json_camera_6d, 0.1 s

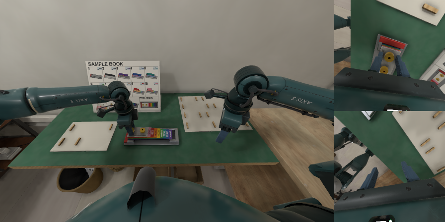R 204 79 418, 0 73 68, 46 -60 65, 66. L -166 87 525, 0 73 68, -11 -68 73, 35. Base. Camera 1371, 0 -73 -68
{"right": {"position": [0.204, 0.079, 0.418], "rotation": [-0.885, -0.318, 0.339, 0.465, -0.604, 0.647], "gripper": 0.066}, "left": {"position": [-0.166, 0.087, 0.525], "rotation": [-0.994, 0.072, -0.078, -0.106, -0.678, 0.728], "gripper": 0.035}, "base": [0.000, 0.000, 0.000]}

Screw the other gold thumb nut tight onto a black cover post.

{"right": {"position": [0.204, 0.079, 0.418], "rotation": [-0.885, -0.319, 0.338, 0.465, -0.604, 0.647], "gripper": 0.066}, "left": {"position": [-0.167, 0.086, 0.526], "rotation": [-0.857, 0.352, -0.376, -0.515, -0.584, 0.628], "gripper": 0.035}, "base": [0.000, 0.000, 0.000]}
